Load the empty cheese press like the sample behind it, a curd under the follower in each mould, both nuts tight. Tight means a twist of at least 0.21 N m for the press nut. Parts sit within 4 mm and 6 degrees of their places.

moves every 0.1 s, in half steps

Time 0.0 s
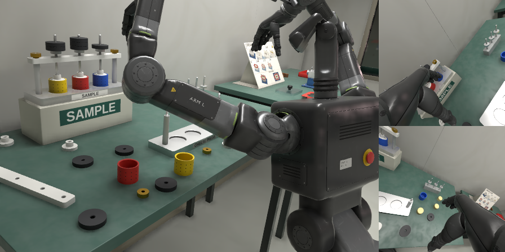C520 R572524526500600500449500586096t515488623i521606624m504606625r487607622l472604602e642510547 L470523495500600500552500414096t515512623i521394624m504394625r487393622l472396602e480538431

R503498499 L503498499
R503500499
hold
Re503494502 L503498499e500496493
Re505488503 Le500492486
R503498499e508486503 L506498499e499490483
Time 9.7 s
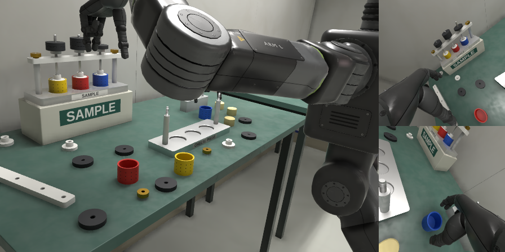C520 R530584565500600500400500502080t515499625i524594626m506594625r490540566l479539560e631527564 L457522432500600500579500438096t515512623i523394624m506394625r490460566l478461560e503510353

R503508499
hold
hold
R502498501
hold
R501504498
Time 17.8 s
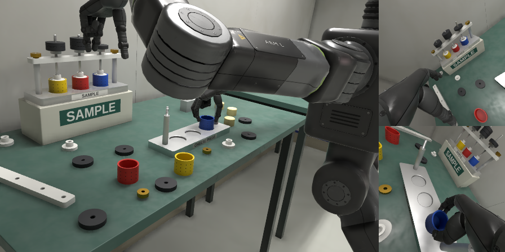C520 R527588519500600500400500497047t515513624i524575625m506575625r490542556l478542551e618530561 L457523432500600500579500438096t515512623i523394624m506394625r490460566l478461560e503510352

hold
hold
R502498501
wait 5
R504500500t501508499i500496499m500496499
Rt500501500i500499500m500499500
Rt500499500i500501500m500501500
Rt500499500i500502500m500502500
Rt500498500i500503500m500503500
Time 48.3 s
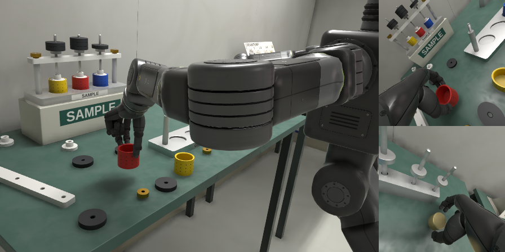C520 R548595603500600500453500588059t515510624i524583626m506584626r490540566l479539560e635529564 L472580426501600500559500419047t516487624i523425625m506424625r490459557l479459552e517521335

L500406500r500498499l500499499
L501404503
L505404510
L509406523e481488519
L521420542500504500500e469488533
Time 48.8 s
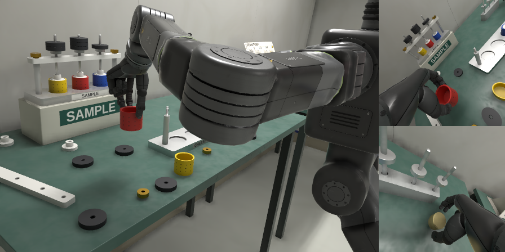C520 R548594603500600500453500588059t515510624i524583626m506584626r490540566l479539560e635529564 L473553430500600500559500419047t515487624i523425625m506424625r490457556l478458551e515518337

L533436559500506500500e457490544
L543464573500506500500e453494555
L545480581500508500500e452492559
L547492583500508500500
L548494584500508500500
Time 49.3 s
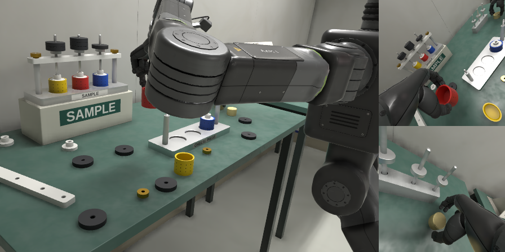C520 R548595603500600500453500588059t515510624i524583626m506584626r490540566l479539560e635529564 L484546450500600500553500415047t515487624i523425625m506424625r490457556l478458551e504516351

L549496582500506500500
L549498582502506501500
L549496582502508501500
L548494581500508500500e472484584
L548494581500506500500
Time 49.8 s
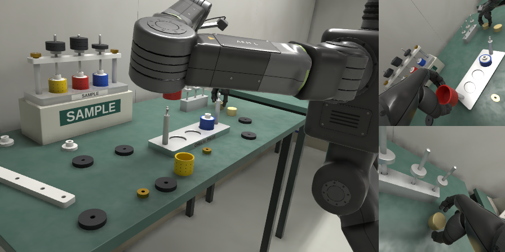C520 R548595603500600500453500588059t515510624i524583626m506584626r490540566l479539560e635529564 L496545472500600500548500412047t515487624i523425625m506424625r490457556l478458551e494514372

L548498581502506501500
L548502581502508501500t499485498
L548504581501508498500
L549508582501508498500
L549520579502508501500e502500589
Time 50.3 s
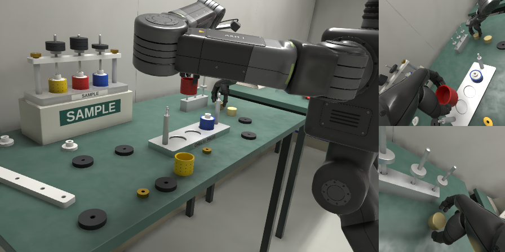C520 R548595603500600500453500588059t515510624i524583626m506584626r490540566l479539560e635529564 L509547494501600500542500409047t514487624i523425625m506424625r490457556l478458551e491513396

L542540568502506501500e504510574
L531558551502504501500e505526555
L519574529e504538531
L510586511
L503582499
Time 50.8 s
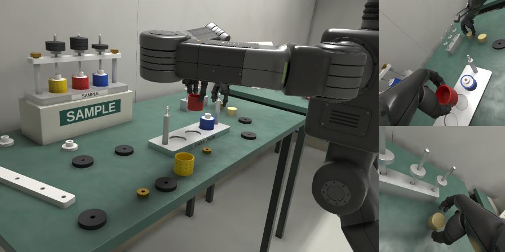C520 R548595603500600500453500588059t515510624i524583626m506584626r490540566l479539560e635529564 L515566504500600500539500408047t514487624i523425625m506424625r490457556l478458551e492520409

L502576494
L500566493
L500556496500500500500
L499544497
L498534499
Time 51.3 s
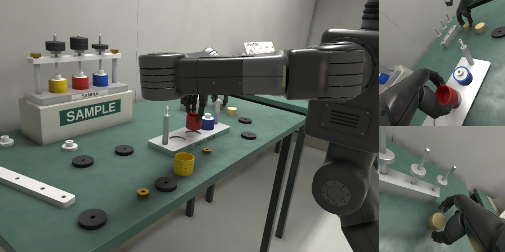C520 R548595603500600500453500588059t515510624i524583626m506584626r490540566l479539560e635529564 L515581504500600500539500408047t514487624i523425625m506424625r490457556l478458551e492530408

L498524499t502485499e502508501
L501512498
L501504498
hold
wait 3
L500496496
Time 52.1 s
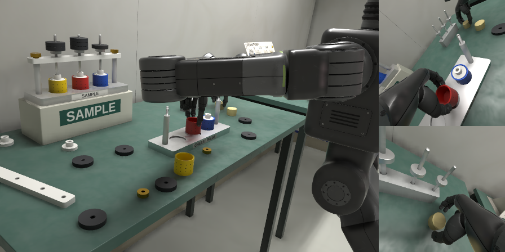C520 R548595603500600500453500588059t515510624i524583626m506584626r490540566l479539560e635529564 L515585504500600500539500408047t515487625i523425625m506424625r490457556l478458551e493531409

L499496494
hold
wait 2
L502500497t500485498
L502504494498500499500
L502504494
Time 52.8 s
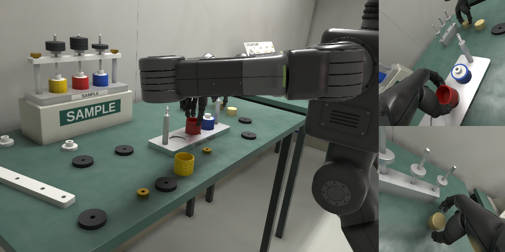C520 R548595603500600500453500588059t515510624i524583626m506584626r490540566l479539560e635529564 L515585504500600500539500408047t515487625i523425625m506424625r490457556l478458551e493531408

L499504497
L501504498
L501506498
L501504498
L499504497
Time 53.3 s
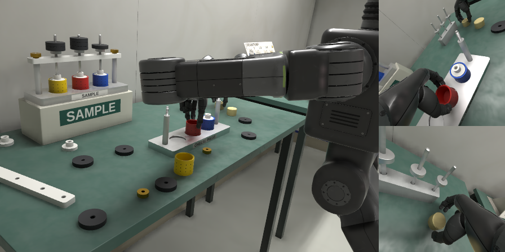C520 R548595603500600500453500588059t515510624i524583626m506584626r490540566l479539560e635529564 L515587504501600499539499408047t515487625i523426625m506424625r490457556l478458551e493532408

L499502497
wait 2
Lt500489499i500505500m500506499
Lt500497500i500501500m500502500
Lt500501500i500499500m500499500
Lt500501500i500499500m500499500
Lt500502500i500498500m500498500
Lt500502500i500497500m500497500
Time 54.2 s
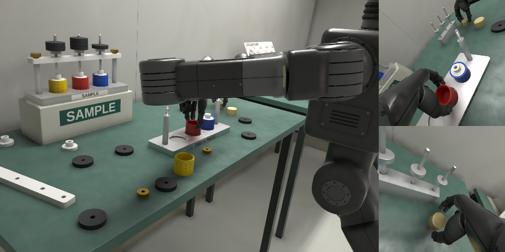C520 R548595603500600500453500588059t515510624i524583626m506584626r490540566l479539560e635529564 L515587504501600499539499408051t515489625i524424626m506422625r490457556l478458551e493533408

Lt500506500i500491500m500493500r500501502l500501501
Lt500508500i500488500m500490500r500502504l500502504
Lt500505500i500491500r500501503l501503504
Lr500501506l501501505
hold
